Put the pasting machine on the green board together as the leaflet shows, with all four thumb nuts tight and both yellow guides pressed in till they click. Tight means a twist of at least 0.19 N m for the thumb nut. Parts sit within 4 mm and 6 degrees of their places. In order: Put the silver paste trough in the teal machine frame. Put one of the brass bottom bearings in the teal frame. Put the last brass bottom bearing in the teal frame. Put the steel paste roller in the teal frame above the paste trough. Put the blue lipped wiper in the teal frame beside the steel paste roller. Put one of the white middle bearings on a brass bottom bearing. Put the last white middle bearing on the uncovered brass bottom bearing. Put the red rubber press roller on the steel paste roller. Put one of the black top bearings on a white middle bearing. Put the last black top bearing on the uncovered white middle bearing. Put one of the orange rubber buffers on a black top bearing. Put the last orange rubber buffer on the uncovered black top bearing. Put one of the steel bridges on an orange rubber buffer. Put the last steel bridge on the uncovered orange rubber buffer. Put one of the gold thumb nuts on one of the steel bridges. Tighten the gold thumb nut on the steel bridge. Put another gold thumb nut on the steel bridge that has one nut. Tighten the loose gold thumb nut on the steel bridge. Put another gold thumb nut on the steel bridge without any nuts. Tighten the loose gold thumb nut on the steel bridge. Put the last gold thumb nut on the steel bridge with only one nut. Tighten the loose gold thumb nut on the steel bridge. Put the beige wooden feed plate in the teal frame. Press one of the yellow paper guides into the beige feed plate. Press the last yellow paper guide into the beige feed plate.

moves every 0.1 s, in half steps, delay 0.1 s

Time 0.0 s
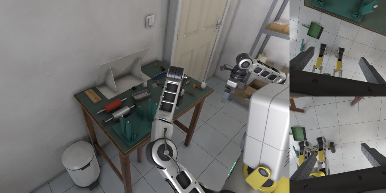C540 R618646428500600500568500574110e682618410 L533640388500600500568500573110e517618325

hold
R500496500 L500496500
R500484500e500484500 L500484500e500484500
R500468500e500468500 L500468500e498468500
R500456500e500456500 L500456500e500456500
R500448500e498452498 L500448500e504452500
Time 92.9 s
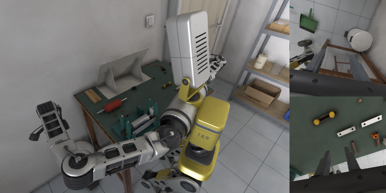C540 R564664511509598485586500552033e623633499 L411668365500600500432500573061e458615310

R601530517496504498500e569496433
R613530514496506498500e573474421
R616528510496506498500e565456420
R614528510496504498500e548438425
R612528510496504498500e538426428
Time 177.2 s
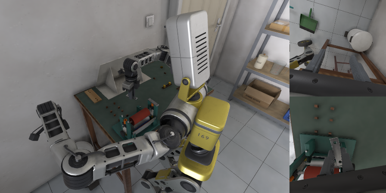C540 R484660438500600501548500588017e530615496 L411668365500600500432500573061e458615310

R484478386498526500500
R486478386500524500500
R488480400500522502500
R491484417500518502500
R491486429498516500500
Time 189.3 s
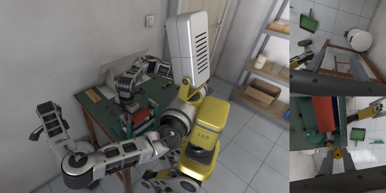C540 R484654391500600500576501435022e507614458 L411668365500600500432500573061e458614310

R500506502500498500500
R500512502
R500512502
R500510502
hold
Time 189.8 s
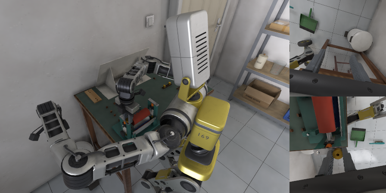C540 R484656391499600500576501435022e507615458 L411668365500600500432500573061e458614310

R498504498498500500500
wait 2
R498502498498548500500e504490504
R498502498498596500500
R500502498500614500500
R500502498500616500500e504484500
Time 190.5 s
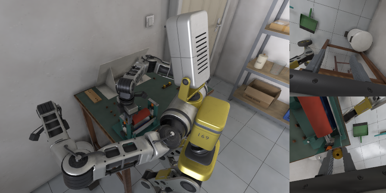C540 R484657391500600500551500414022e507613458 L411668365500600500432500573061e458615310

R498502498500616500500
R498502498500614500500
R498502498500614500500e504480498
R498502498500616500500
R498502498500616500500
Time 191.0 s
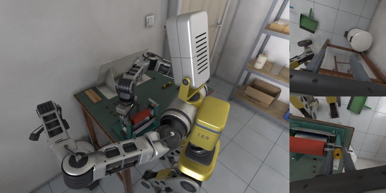C540 R484657391500600500449500414022e508609458 L411668365500600500432500573061e458615310

R498502498500616500500e506478497
R498502498500614500500
R498502498500614500500
R498502498500616500500e507474493
R498502498500616500500
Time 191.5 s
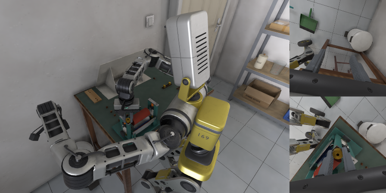C540 R484657391500600500400500503022e510604458 L411668365500600500432500573061e458615310

R498502498500614500500
R498502498500614500500e509474491
R498502498500616500500
R498502498500616500500
R498502498500616500500e513468487
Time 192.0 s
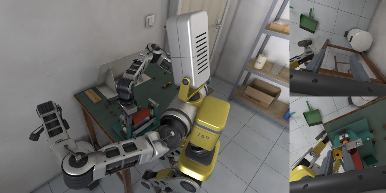C540 R484657391500600500446500584022e512597457 L411668365500600500432500573061e458615310

R498502498500614500500
R498502498500614500500
R498502498500616500500e516466484
R498502498500616500500
R498502500500614500500
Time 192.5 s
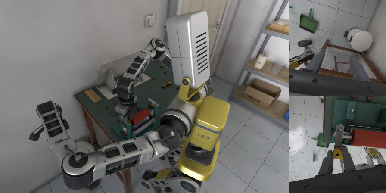C540 R484657391500600499557500582022e516588454 L411668365500600500432500573061e458615310

R498502500500614500500e521466474
R498502500500608500500
R498502500500568500500
R498502500500526500515
R498502500500504500509
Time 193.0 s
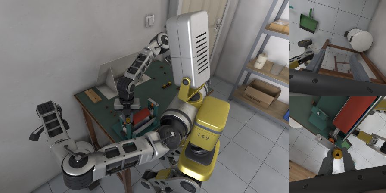C540 R484657391500600499600500504022e521581450 L411668365500600500432500573061e458615310

hold
hold
hold
hold
R500500500500454500500
R500500500500406500500e482524516
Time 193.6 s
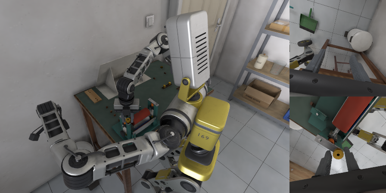C540 R483657391500600499600500503031e521581449 L411668365500600500432500573061e458615310

R500500500500388500500
R500500500500388500500
R500502500500388500500e482532514
R500500500500388500500
R500500500500386500500
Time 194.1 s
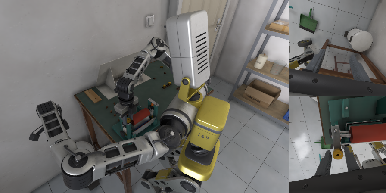C540 R483657391500600499554500584031e516589454 L411668365500600500432500573061e458615310

R500500500500386500500e485530510
R500500500500388500500
R500500500500388500500
R500500500500386500500e489526505
R500500500500386500500
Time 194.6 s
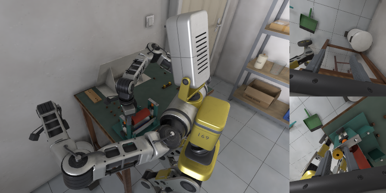C540 R483657391501600500463500593031e512597457 L411668365500600500432499573061e458614310

R500500498500388500500
R500500498500388502500e492522501
R500500500500386502500
R500500500500386500500
R500500500500388500500e494518501
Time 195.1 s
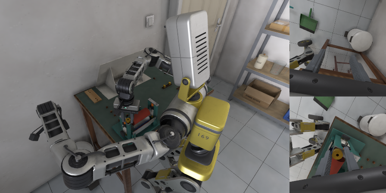C540 R483657391500600500400500503031e510604458 L411668365500600500432500573061e458615310

R500502500500388500500
R500500500500386500500
R500500500500386500500e496516500
R500500500500388500500
R500500500500388500500
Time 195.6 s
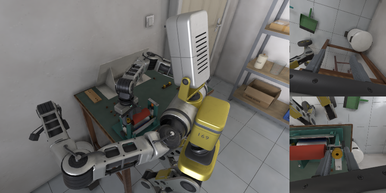C540 R483657391500600500448500414031e508609459 L411668365500600500432500573061e458614310

R500500500500386500500
R500500500500386500500e498510500
R500500500500388502500
R500500500500396500500
R500500500500434500500
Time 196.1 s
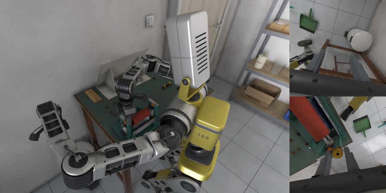C540 R483657391500600500549500413031e507613458 L411668365500600500432500573061e458615310

R500500500500476500487
R500500500500496500500
hold
hold
R500500500500500500493
R500500500500500500504
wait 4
R500500500500548500500
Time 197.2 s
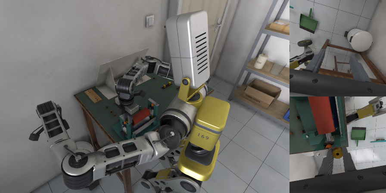C540 R483657391500600500573500431022e507615458 L411668365500600500432500573061e458615310

R500500500500594500500e504484502
R500500500500612500500
R500500500500612500500
R500500500500612500500e504484500
R500500500500614500500
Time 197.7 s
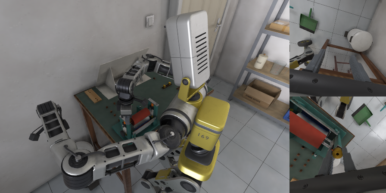C540 R483657391500600500505500400022e507612458 L411668365500600500432500573061e458615310

R500500500500614500500
R500500498500612500500e504478496
R500500498500612500500
R500500498500614500500
R498500498500614500500e506478497
